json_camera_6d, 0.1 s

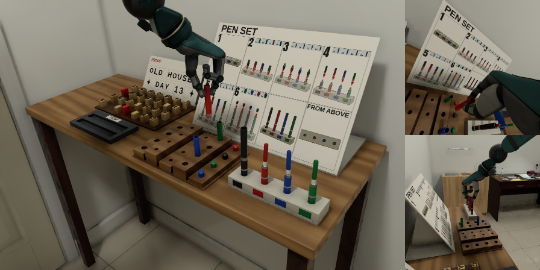R 11 -97 750, 7 87 49, 94 -23 27, 1, tips 16 35 124, 16 57 125, 7 45 62. Camera 1257, -7 -87 -48
{"arm": {"position": [0.011, -0.097, 0.750], "rotation": [-0.344, -0.436, 0.831, 0.936, -0.227, 0.269], "gripper": 0.001, "thumb": [0.016, 0.035, 0.124], "index": [0.016, 0.057, 0.125], "middle": [0.007, 0.045, 0.062]}}

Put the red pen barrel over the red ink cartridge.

{"arm": {"position": [0.027, -0.114, 0.713], "rotation": [-0.298, -0.451, 0.841, 0.952, -0.199, 0.231], "gripper": 0.000, "thumb": [0.017, 0.045, 0.120], "index": [0.018, 0.044, 0.121], "middle": [0.007, 0.045, 0.062]}}
